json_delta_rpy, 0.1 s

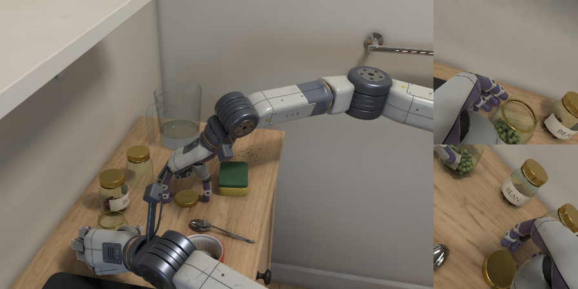R 759 -70 14, 0 0 -100, 99 17 0, 67, tips 15 5 124, 24 87 125, 7 87 125, -10 42 59, -22 40 53. L 852 107 49, 30 -80 -51, -94 -34 -2, 77, tips 15 0 124, 21 -92 125, 4 -92 125, -13 -89 122, -28 -93 108. Camera 508 717 656, 19 -83 -53, -98 -22 0

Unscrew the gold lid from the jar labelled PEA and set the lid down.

{"right": {"grip": 0.79, "thumb": {"thumb_x": -0.1, "thumb_y": 4.0, "thumb_z": 0.9}, "middle": {"middle_x": 0.0, "middle_y": 1.6, "middle_z": -0.3}, "ring": {"ring_x": 0.1, "ring_y": 0.9, "ring_z": -1.2}}, "left": {"grip": 0.82}}
